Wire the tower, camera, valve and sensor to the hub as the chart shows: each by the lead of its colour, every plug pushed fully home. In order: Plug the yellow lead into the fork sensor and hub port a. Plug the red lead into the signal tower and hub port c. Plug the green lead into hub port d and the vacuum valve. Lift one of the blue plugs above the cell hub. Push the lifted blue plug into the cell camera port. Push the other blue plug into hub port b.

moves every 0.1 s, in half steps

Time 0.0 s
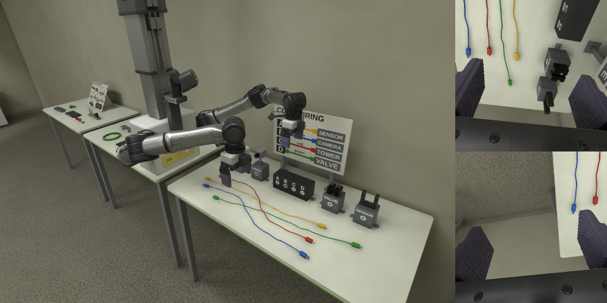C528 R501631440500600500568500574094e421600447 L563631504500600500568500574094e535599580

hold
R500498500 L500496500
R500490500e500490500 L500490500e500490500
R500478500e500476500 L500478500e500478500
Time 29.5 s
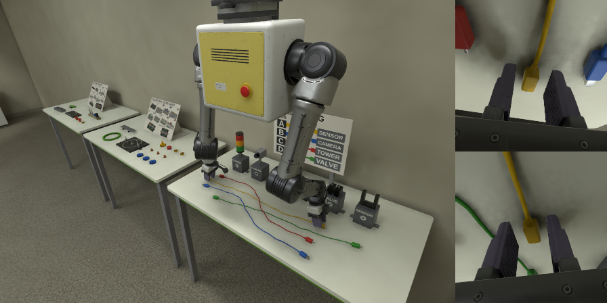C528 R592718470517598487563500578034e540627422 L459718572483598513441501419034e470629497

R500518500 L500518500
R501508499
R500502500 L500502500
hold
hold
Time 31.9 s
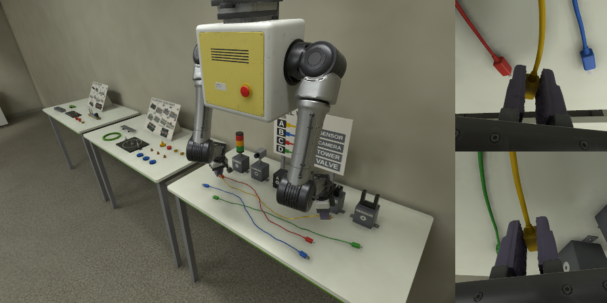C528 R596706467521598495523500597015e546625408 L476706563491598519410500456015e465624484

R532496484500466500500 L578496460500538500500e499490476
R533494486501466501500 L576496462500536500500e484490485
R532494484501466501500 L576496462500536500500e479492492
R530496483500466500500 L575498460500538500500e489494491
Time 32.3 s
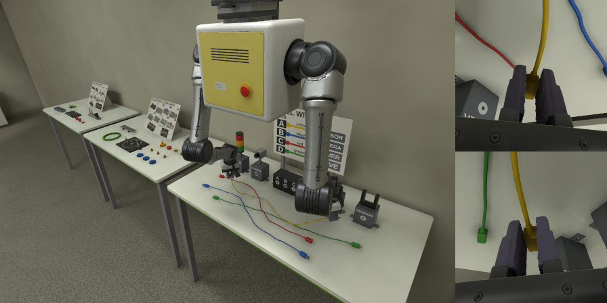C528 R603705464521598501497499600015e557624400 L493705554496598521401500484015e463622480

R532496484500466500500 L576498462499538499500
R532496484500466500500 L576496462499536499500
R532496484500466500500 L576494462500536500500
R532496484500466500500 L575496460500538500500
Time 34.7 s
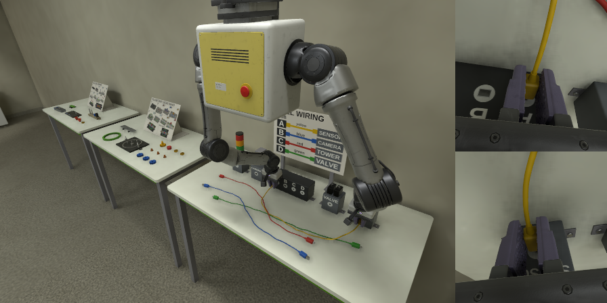C528 R632710462515598515426500568015e597616395 L550710537514598516426500567015e478629495

R507500507 L505500506
R508498509 L507498510
R511498512 L509496513
R514496515501500499500 L514496517
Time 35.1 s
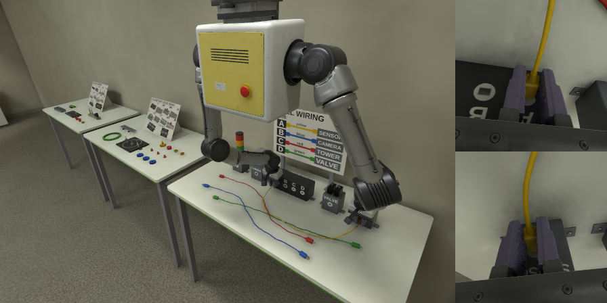C528 R632710462514598515426500568015e598616396 L550710537513598515426500568015e480629496

R519494520 L518494522
R525492526 L522492526
R527492529 L526492531
R529492531 L527490532
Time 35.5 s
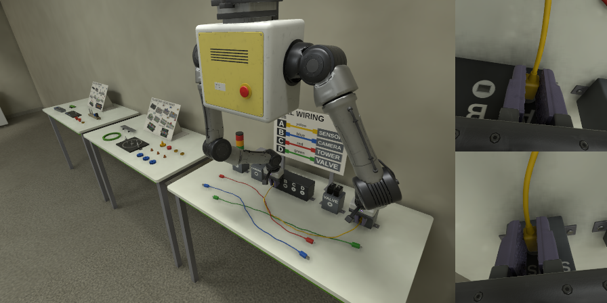C528 R633710463513598514426500567015e599617398 L552710538512598514426500568015e482630498

R525490526 L523490528
hold
hold
R511496512 L511496515
R500500500 L501500501
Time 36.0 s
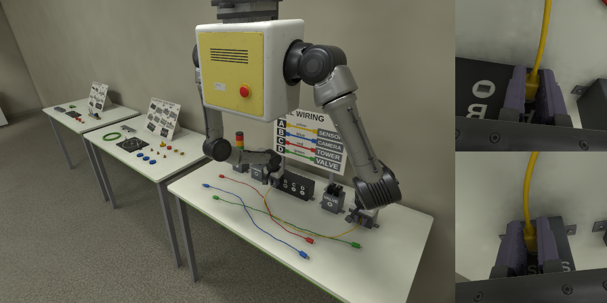C528 R633710463513598514426500567015e599617398 L552710538513598514426500568015e481630497

R497500497 L499500499
L497500497
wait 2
R497500497500500500517 L497500497500500500517
hold
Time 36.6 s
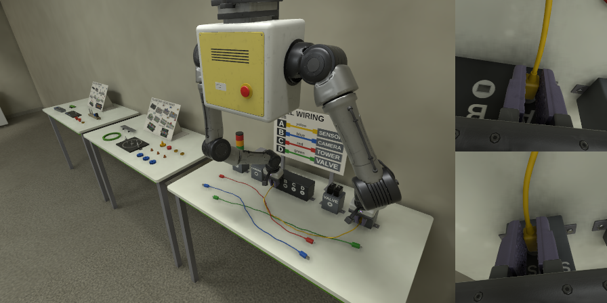C528 R633711463515598516426500568015e598617397 L552711538514598516426500567015e480629496

hold
hold
hold
hold
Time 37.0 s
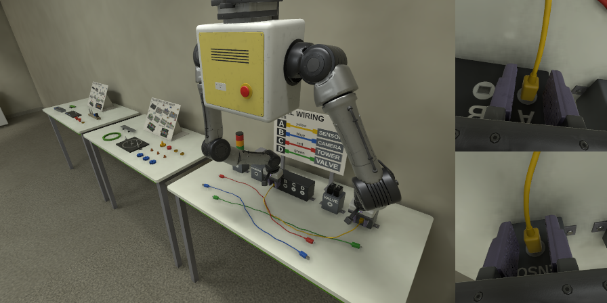C528 R633711463515598516426500568032e597616397 L551711538514598516426500567032e480629496

hold
hold
R499490499 L499488499
R496478496 L495476494500498500500
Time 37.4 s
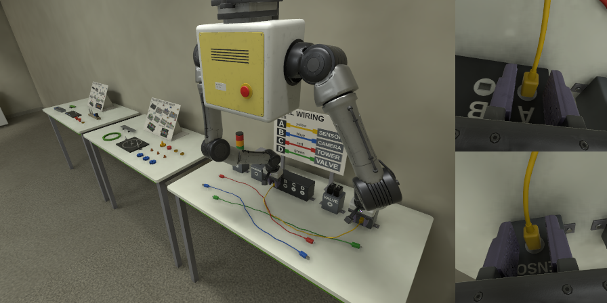C528 R633709463515598516426500568032e597616396 L551709538514598516426500567032e480629496

R488466484500506500503 L484464485500492500503
R477460475500514500500 L472458476500486500500
R466466469500522500500 L458466482500476500500
R460476472500528500500 L451480497500468500500
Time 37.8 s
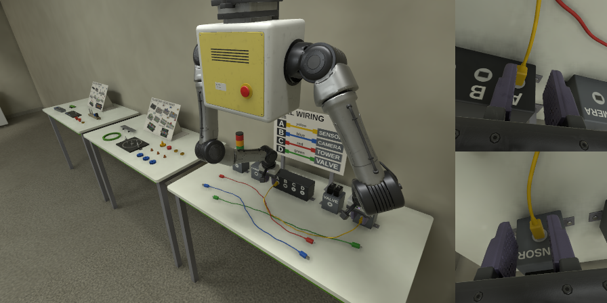C528 R627701457517598514435500576035e594613388 L544701534512598517417500556035e474627487

R457488483500534500500 L447490517500464500500
R459498489500536500500 L448498529500462500500e488494490
R459502494500534500500 L448502535500462500500e477500511
R459504494500534500500 L448502538500462500500e475502515
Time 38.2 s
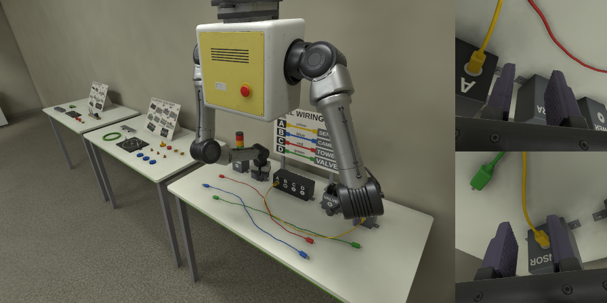C528 R618700455520598509458500591035e581615386 L532701541507598520405501530035e470625484

R459504494500536500500 L448502538500462500500e487500504
R461502493500534500500 L449502534499464501500
R461502493500534500500 L449502534500464503500
R459502494500534500500 L448502535501462501500
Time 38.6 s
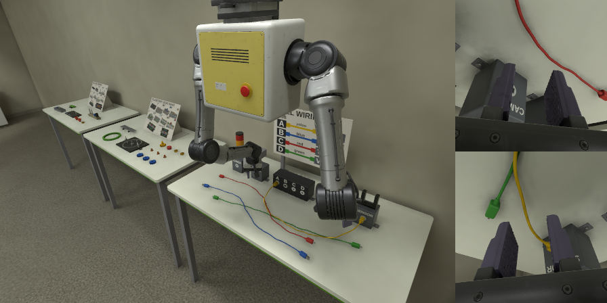C528 R609701454521598504483500599035e567618387 L521701549500598520400500502035e469625484

R459502494500534500500e444506511 L448502535500462500500
R459502494500534500500e446506512 L448502535500462500500
R462502494500536500500 L449502534500462500500
R459502494500536500500 L448502535500464500500
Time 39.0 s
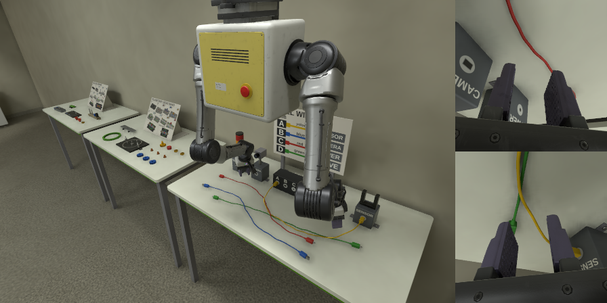C528 R600701452521598498511500599035e554619390 L509702557495598519404500473035e470625484

R459502494500534500500 L448502535501464501500
R459502494500534500500 L449500537501462501500
R459502494500534500500 L449500534500462500500
R456504494500534500500 L449502534500462500500
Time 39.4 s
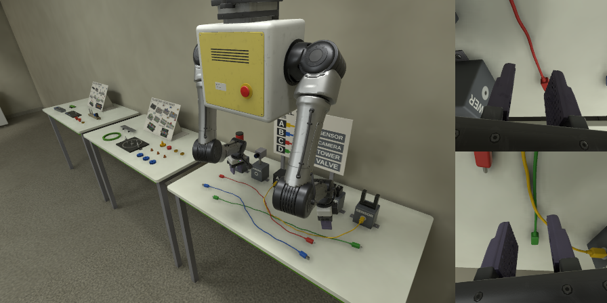C528 R591702451520598493536500593035e541619395 L498702564489598517415500447035e472626486

R449510493500534500500 L446506536500464500500
R444516492500534500500e445490526 L444512539500464500500e499508531
R438524492500534500500e447490528 L435522542499464501500e496510539
R438526492500532500500e448490529 L435528545500466503500e497512544
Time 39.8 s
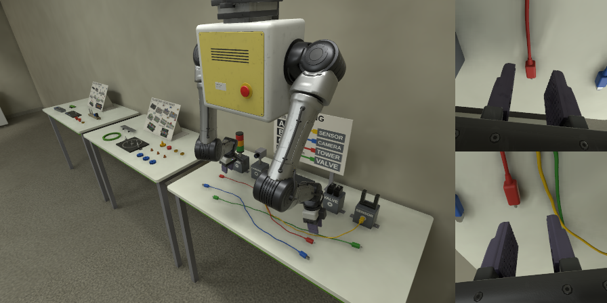C528 R578706450517598488559499581035e529617401 L485706573485598513433500425035e472628493

R451522494500524500500 L449524537501474501500
R468514495500514500500 L464516523500482500500
R486506497500506500500 L484510509
L497504503500498500500
